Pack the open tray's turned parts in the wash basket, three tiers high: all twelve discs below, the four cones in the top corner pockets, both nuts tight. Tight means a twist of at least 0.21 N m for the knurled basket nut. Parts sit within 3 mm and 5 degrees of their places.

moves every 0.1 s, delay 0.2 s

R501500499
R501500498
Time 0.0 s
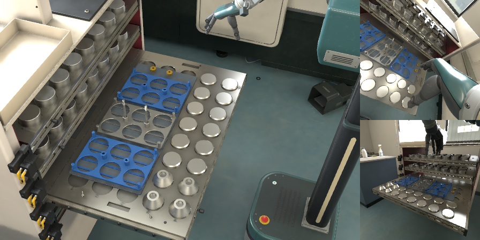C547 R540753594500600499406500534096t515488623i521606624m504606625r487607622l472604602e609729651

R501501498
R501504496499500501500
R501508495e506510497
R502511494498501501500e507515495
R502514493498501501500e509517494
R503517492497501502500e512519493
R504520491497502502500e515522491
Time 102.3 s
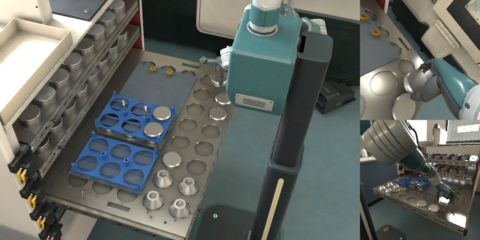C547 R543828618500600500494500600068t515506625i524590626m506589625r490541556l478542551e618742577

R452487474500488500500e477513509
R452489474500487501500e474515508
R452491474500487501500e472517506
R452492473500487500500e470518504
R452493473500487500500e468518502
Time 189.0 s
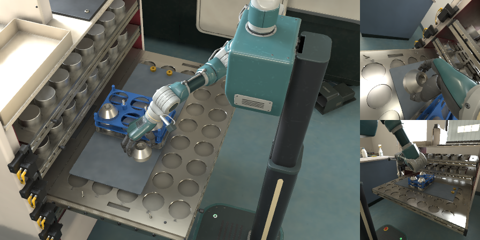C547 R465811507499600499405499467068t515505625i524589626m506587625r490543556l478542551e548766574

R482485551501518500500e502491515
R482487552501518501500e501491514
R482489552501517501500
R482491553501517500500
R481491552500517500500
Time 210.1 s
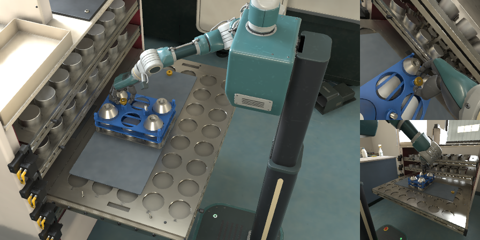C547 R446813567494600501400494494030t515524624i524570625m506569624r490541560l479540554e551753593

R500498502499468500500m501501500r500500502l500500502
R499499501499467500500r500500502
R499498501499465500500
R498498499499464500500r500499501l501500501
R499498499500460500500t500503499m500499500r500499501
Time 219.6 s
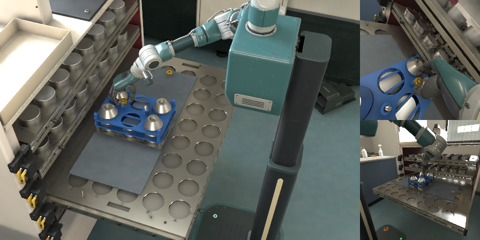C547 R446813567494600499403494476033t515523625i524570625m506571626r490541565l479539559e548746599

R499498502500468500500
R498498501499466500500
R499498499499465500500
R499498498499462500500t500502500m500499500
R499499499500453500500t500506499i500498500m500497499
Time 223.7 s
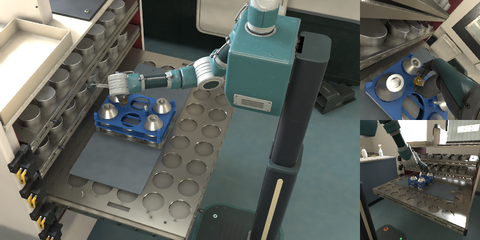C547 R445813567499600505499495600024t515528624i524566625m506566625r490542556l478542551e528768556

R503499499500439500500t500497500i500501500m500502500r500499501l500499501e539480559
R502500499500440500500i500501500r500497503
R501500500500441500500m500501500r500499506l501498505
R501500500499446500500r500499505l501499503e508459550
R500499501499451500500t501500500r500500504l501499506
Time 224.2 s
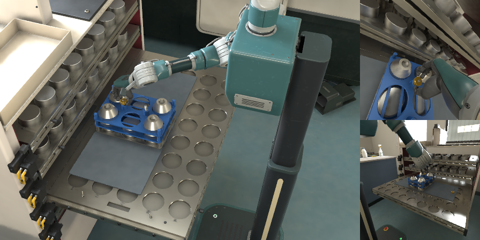C547 R445813567495600503415494552031t514524624i524569625m506570625r490541557l478541551e547761583

R500499501499457500500
R500498502499464501500i500501500r500500502l500499504
R500498502499469500500r500500502
R500498502499470500500r500500502
R499498501500469500500
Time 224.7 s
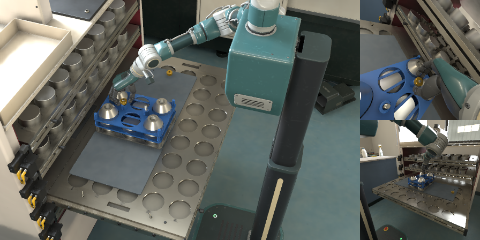C547 R446813567494600499404494471032t515523624i524570625m506570625r490540563l479539558e546742602

R499499500500467500500r500501501
R498499499499466500500
R499498499499464500500t500501500i500498500m501499500r500500501
R500499499500455500500t500505499i499498500m500499500r499500500
R500500499501448500500t500502500i500499500r500500501
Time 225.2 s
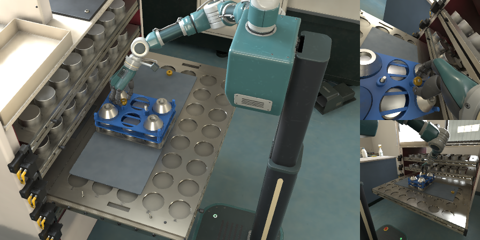C547 R445813568496600496434494425032t515523624i524571625m506570625r490540566l478539559e536737602

R499500498500452500500t500504500i500496500m500496500
R500500498500465499500t500503500i500496500
R501500499501492499500t500499500i500496500m500496500
R502500500501518500500t500504499i500499500m500499500r500500499e517500513
R503501500501540500500t500517495i499494498m500495498r500500497l501501498
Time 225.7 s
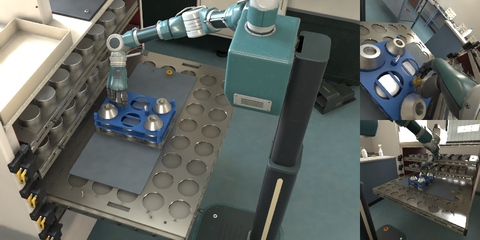C547 R445814568499600494505494400025t516526625i524566625m506567625r490540567l478539559e516738590

R502500500501552500500t502529490i498488496m500489495
R502499498500549500500t504532487i497484494m499486494r500500497l501500497
R501499498500541501500t505530488r500500497l500500498
R500500498500535501500i498484494m499485494r500500497l500500498e521492514
R501499498500533501500t505527490i498485495m500488495r500500497l500500498
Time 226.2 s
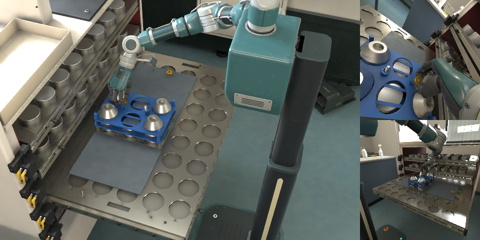C547 R445814568497600496446495416019t514531623i524565625m506565624r490540564l479540557e533738600

R501499498500531501500t504525491i498487496m500489496r500500497l501501498e515500505
R501500497499530501500t503518494i498490497m500492497l500501498
R501499497499529501500t503515496i499492498m500494498r500501497l500501498
R501500497500531500500t503516495i499491497l500500498
R500500496500537500500t503517495i499490497m501493497l500501498
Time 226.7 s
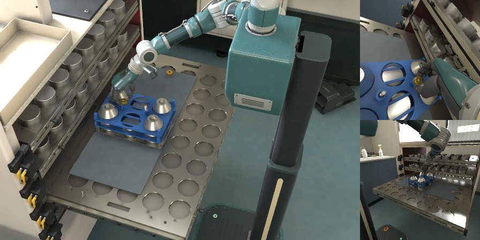C547 R445814568494600498409494459019t515530624i523565625m505564624r490540559l479540554e543737604

R500499497500543500500t503517495r499501498
R500499497500550501500
R500500497501556500500
R500499497501560500500t505517495i498492498r500502499
R499499498500561500500e469529443
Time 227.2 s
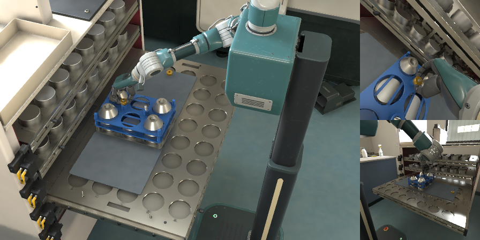C547 R445814567494600501404494527020t514529624i524564625m507564625r490542556l478542551e549754592

R499500498500561500500
R499500498500561499500t504515496i499492498m499494498
R499499497500553499500t502507498i500497499m500497499
R500499497500541499500t499500500i500501500m500501500e463494466
R500499498501516499500t500499500i500501500m501501500
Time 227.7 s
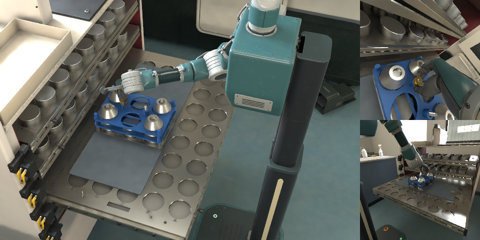C547 R445814567497600504477495597020t515529624i524564625m506564624r490543556l478542551e534767563

R501498498501490499500t501498500i500502500m500501500
R502498499500465499500t501498500i500502500m500501500
R502498499500449499500t501497500i500504500m500503500e538500545
R503499499501442499500i500502500m500503499
R503499499500440500500t500498500m500501500e539482558
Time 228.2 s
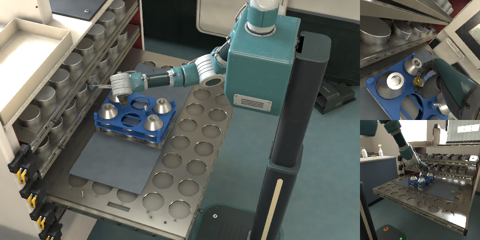C547 R445813567498600505489494599025t514527624i524567625m506567625r490543556l478542551e531767560

R502499499500440500500t500498500i500501500m500501500r500498503l500499503
R501500499500440500500r500496504
R501500499499444500500r500499505l501498506e511460550
R500499500499450500500r500499503
R500499501499455500500r500500502l500500503
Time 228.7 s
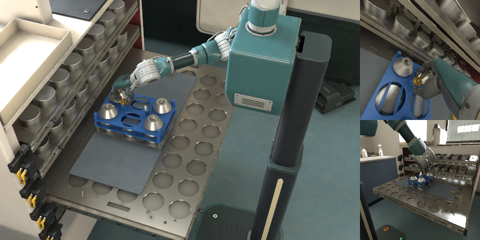C547 R445813567494600503408494539031t515524624i524570625m506570625r490541558l478541553e548757588

R500499501499462500500r500500502l500500502
R500498502499468500500r500500502l500500502
R500498501499471500500r500500502
R499498502499472500500r500500502
R499498501499470500500r500500502
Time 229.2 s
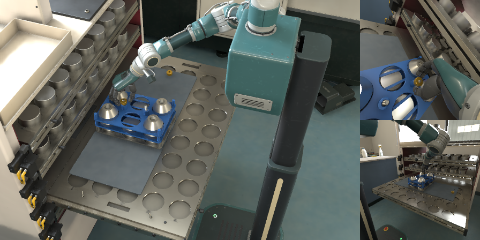C547 R446814567494600499407494465032t515523624i524570625m506570625r490541563l478540558e544739603

R499498499500468500500r500500502
R499498498500466500500
R499499499500461500500t501501500i500499500
R500500499500451500500t501507499i499497500m500497500r500500499l501500499
R500500499500449500500t500502500i500499500m500500501r500500501l501500500
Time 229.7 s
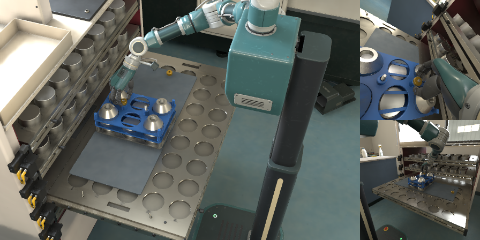C547 R445813568496600496438495422032t515523624i524570625m506570625r490540566l478539559e535736602

R500500498500456500500t501508498i499496499m500496499r500500499l500500499
R501501499501470499500t500498501i500501500m500501500r500500501l500500501
R501500499501485499500
Rt499496501m500501501
Rt499498500
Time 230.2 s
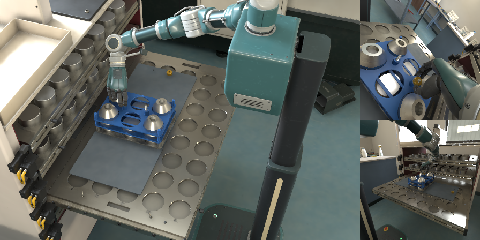C547 R445814568499600494508494401025t516527624i523567625m506567625r490540565l479539559e515737589

Rt499500500
Rt500501500
Rt500503500i500498500m500497500
R501500499501501500500t500506500i500496500m500495500
R501500499500503500500i500496500
R502500499500512500500t500503499i500499500m500499499e511500510
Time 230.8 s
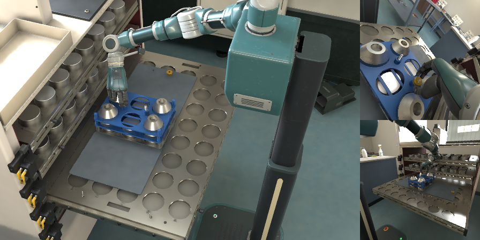C547 R445814568500600495512495401028t515525625i523568625m506568625r490540566l479539560e513737588

R501500499500523500500t501512497i499496499m500495498r500500498l500500498
R502500499500539500500t502521493i499492497m499491496r500500497
R502500499500551501500t504523492i499490497m499489496l501500497
R502499498500549501500t504523492i499489497m499489496r500500497e544498526
R501499498500540501500r500500497l501501498
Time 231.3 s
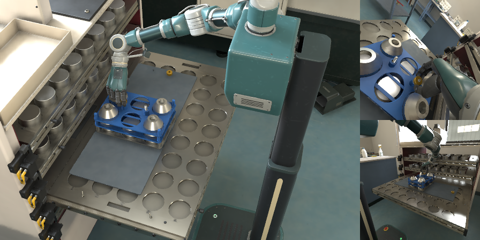C547 R445814568499600495480495402021t514529624i523565625m506564625r490540564l479540558e523737595

R501499498500534501500t504521493r500500497l500500498
R501499498500532501500t503519494i498491497m500490496r500500497l500500498
R501499497500530501500t503517495m500492497r500500497l500500498
R501499497500528500500t503516495i498492498l500501498e513505501
R501499497499527500500i499493498m500493497r500501498l500501498
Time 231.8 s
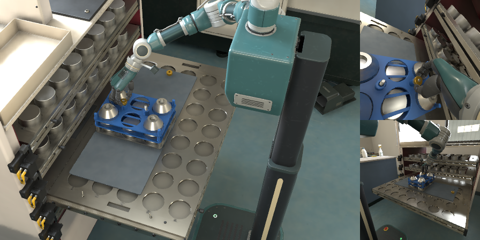C547 R445814568495600497420494440019t514530624i524565625m506564625r490540560l479540555e539735604

R501499497499528500500t503515495l500501498
R501499496500534500500t503515496r500501498
R500499496501541500500t503514496r499501499
R500499497501548501500t504515496r499501499l500501499
R500499497500554501500
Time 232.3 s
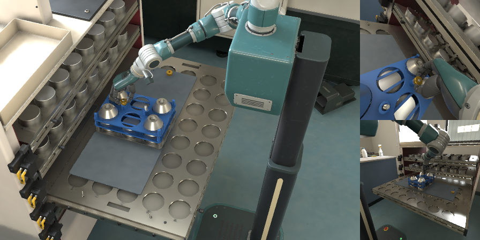C547 R445814567494600499401494487020t514530624i524565625m506564625r490541557l478541552e546742602

R500499497500558500500
R499499497500560500500r500501499e473533445
R499499498500561499500
R499499498500562499500
R499499498500558499500t502510498i499496499m500496499e454505447
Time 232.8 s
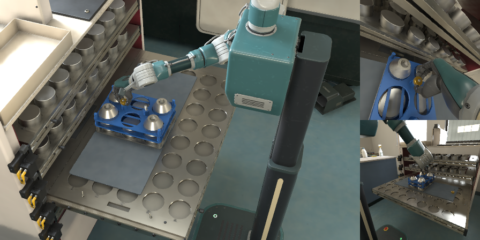C547 R445814567495600503432494573020t514529624i524565625m506564625r490542556l478542551e543762579

R499499497501547499500t500502500i500499500m500499500
R500498497501527499500t500499500i500501500m500501500
R501498498500500499500t501499500i500502500m500501500
R502498498500475499500t502498500i500502500m500501499
R503498499500455499500t501498500i500503500m500502499e533499540
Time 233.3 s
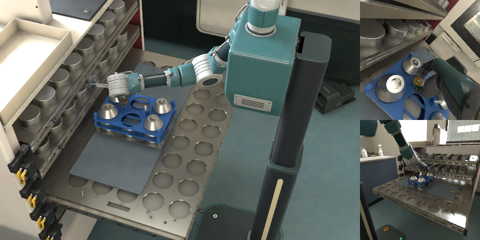C547 R445814567499600506510495599023t512528624i524565625m506566626r490543556l478542551e525766557

R502498499501444499500t500497500m500503499
R502499499501440499500
R502500499500440500500t500498500i500501500m500502500r500500503l500499501e535476557
R502500500499440500500t501499500i500501500r500499504l501498505
R502499500499442500500t501499500r500498507l500498503
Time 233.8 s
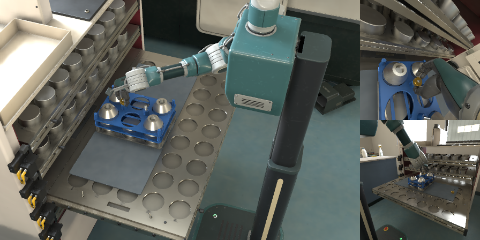C547 R445813567496600505439494579029t514525624i524569625m506569625r490543556l478542551e541764576

R501499500499448500500r500499504l501498505e504459543
R500499500499453500500i500501500r500500504l500499504
R499499501499460500500r500500502
R499498502499467501500r500500502l500500502
R500499502499471500500r500500502l501500502
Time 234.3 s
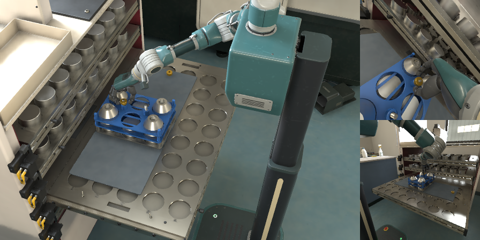C547 R446814566494600500400494494031t515524624i524570625m506570625r490541563l478539557e547745600

R500499502500472500500r500500502
R499498501500471500500r500499501
R499498500500470500500
R499498499499468500500
R499498499499466500500t500501500i500499500m500499500e481515483
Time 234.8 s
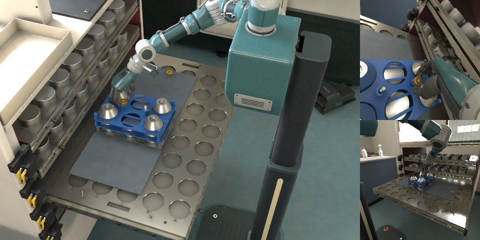C547 R445814568495600498418494443032t515524624i524570625m506570625r490541566l479539560e539733605

R499499499500458500500t501504499
R501501498501449500500t500501500i500500501m500500501
R500500498500451500500t500504500i500496500m500496500
R500501498500462499500i500495500
R501500500501487499500t500504500i500494500m500495500
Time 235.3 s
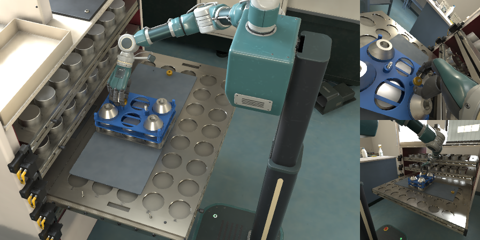C547 R445814568497600495474495404029t515526624i524570625m506570625r490540566l479539560e525738596

R501500500501512500500t500504499i500498500m500499500
R503500500501536500500t501516496i499494498m500495498r500500498l500500498e537503525
R502500499501551500500t503526491i498488496m500490496r500500497
R502499498500550500500i498487495m500490495l501500497
R501499498500542501500t505525491i498485495m500488495r500500497
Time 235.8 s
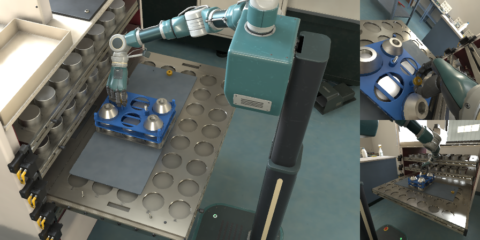C547 R445814568498600495482495402022t514528624i524565626m506565625r490540565l479539559e523738594

R501499498500536501500t505523492i498486495r500500497l501501497
R501499498500533501500t505521493i498488496m500490496
R501499497500531501500t505520494i497489497m499491497r500500497l500500498
R501499497500529501500t505519494l500500498
R501499497500528501500t505518494i498490497m499492497r500501497l500500498
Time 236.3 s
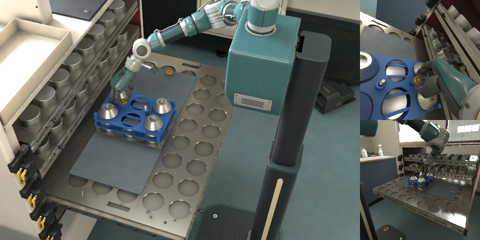C547 R445814568495600497421494440019t514530624i525564625m506564624r490540561l479540555e539736604

R501499496500529501500t504516495m500493497l500501498
R501499496500535501500t503515496
R500499496500542501500i498490497m501494498r500501499l500501499
R500499496500548501500t504514496i498491497l500501499
R500499496501554500500m500494498r499501499
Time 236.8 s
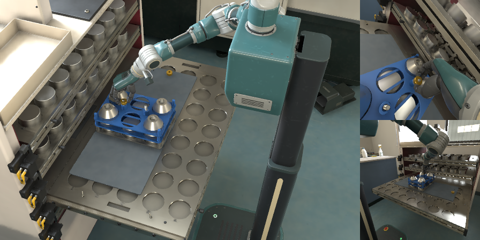C547 R445814568494600499401494489020t515530624i524565625m505564625r490541557l479540552e547743601

R499499496501558500500r499501499
R499499497501560500500
R499499497501561501500t503515496r500501499e464523441
R498499497501562500500
R498499497501556500500
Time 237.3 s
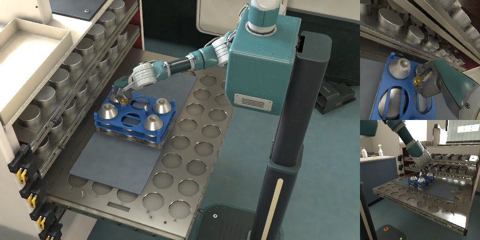C547 R445814567496600503433495574020t515529624i523565625m506564625r490542556l478542551e543764577

R499499498501545499500
R499498498501531500500
R500498498501515500500
hold
hold
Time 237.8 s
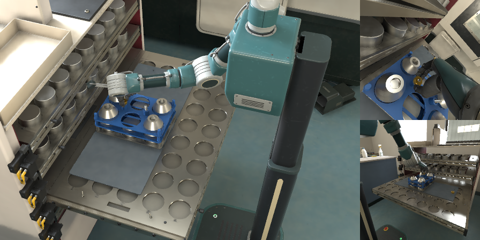C547 R445814567500600505513495599020t515530624i523565625m506564625r490543556l478542551e525766554

hold
hold
R499498498
hold
R499498499
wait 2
R499498499500499500500t502508498i499494499m500496499
R499497499500495500500t500501500i500499500m500499500e501499507
R499497499500486500500t500499500i500501500m500501500e510501515
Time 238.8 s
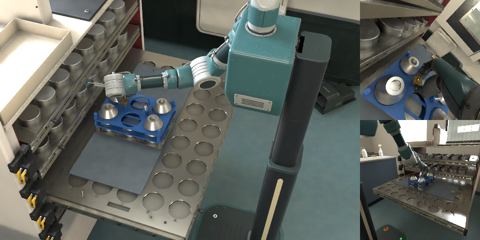C547 R445814567501600505517495598020t515530624i523565625m506564625r490543556l478542551e524766553

R500497499500475501500t500498500i500501500m500502500
R501497499500459501500t500498500i500502500
R501498499501447500500t500498500i500503500m500502500e541497548
R502499500501441500500t500497500i500503500m500502499
R502500500500440500500i500501500
